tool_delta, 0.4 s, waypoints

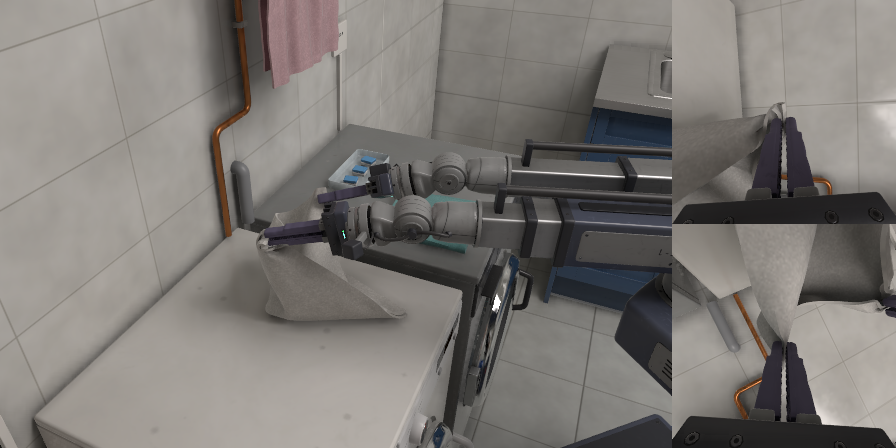R -26 587 953, -95 29 13, -28 -52 -81, 4. L -112 571 804, -96 23 14, -22 -97 6, 4. Camera 1633, -1 56 83, 100 1 0

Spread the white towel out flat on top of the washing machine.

R435511534494478459496 L517540531485504520496
